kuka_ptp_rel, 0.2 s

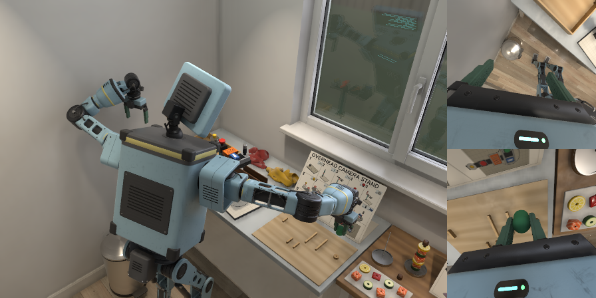R joints 108 90 -107 75 95 -70 2, 349 -693 107, -1 -1 -100, -30 -95 2, 32. L joints 160 82 -107 119 -68 114 -139, 332 420 405, 0 1 -100, 1 -100 -1, 110. Torso joints 451. Base. Camera -996 -820 1370, 73 40 -55, 48 -88 0

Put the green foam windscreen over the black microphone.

R: PTP_REL {A1 1.91, A2 2.43, A3 3.85, A4 9.44, A5 -3.72, A6 -5.26, A7 7.63}
R: GRIP(0.0)
L: PTP_REL {A1 0.04, A2 0.05, A3 0.03, A4 0.06, A5 0.03, A6 0.04, A7 0.03}
